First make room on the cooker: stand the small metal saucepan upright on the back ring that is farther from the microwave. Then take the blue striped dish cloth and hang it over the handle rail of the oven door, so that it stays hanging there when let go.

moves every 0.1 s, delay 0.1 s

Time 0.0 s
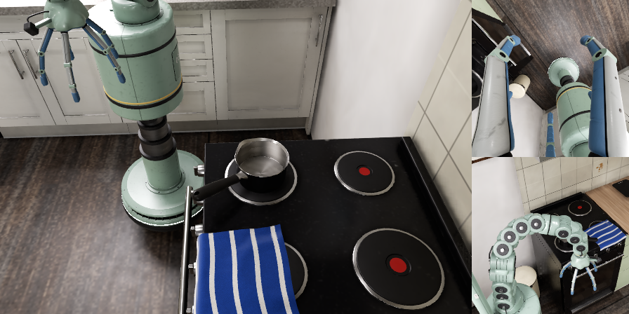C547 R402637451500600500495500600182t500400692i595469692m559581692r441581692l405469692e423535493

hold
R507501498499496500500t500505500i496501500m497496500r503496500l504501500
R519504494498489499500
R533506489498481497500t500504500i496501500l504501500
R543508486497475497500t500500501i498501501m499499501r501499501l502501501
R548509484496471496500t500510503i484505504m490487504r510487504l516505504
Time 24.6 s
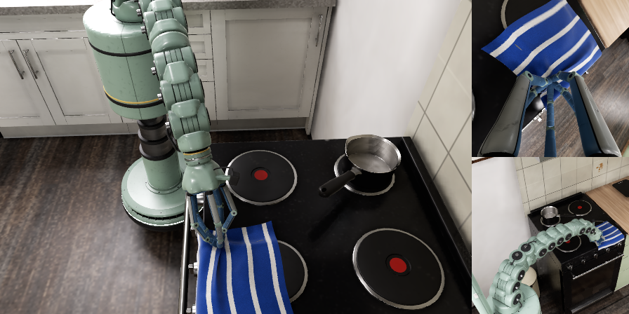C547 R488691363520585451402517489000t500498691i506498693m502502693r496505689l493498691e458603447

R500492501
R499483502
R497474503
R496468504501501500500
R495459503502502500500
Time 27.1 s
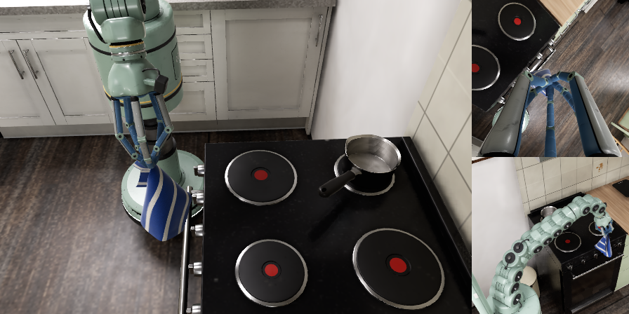C547 R456635374509592462402514512000t500499691i506498693m502503694r496506689l493498691e441562455

hold
hold
hold
hold
hold
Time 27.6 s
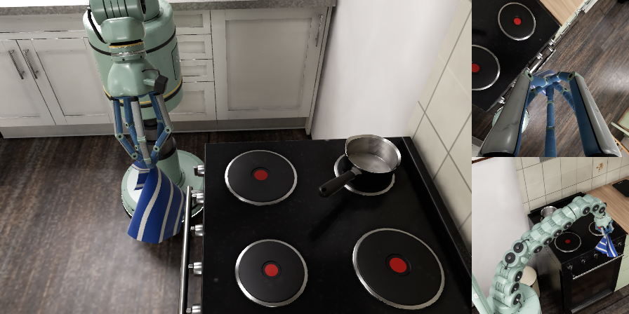C547 R456635374509592462402514512000t500499691i506498693m502503694r496506689l493498691e441562455

hold
hold
hold
hold
hold
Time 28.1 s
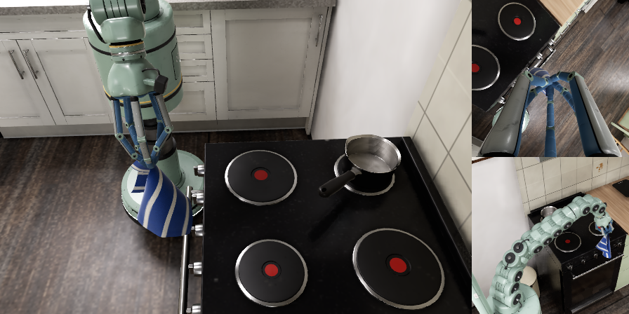C547 R456635374509592462402514512000t500499691i506498693m502503694r496506689l493498691e441562455

hold
hold
hold
hold
hold
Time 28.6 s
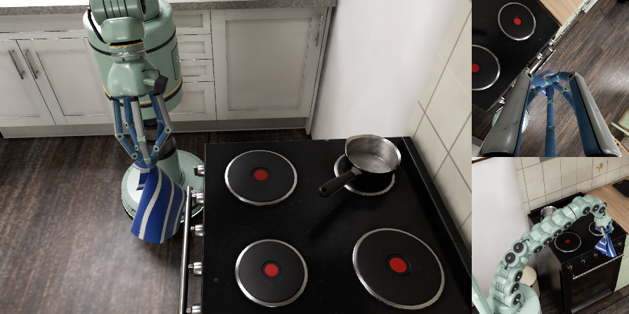C547 R456635374509592462402514512000t500499691i506498693m502503694r496506689l493498691e441562455

hold
hold
hold
hold
hold
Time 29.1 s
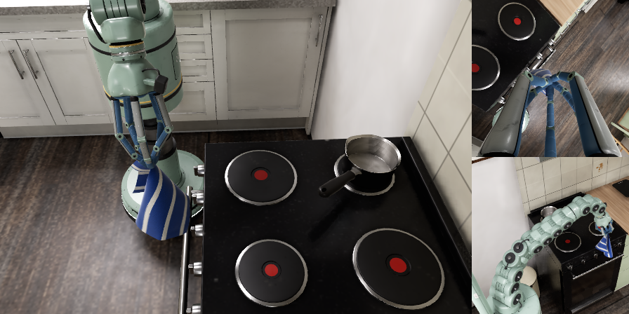C547 R456635374509592462402514512000t500499691i506498693m502503694r496506689l493498691e441562455

hold
hold
hold
hold
hold
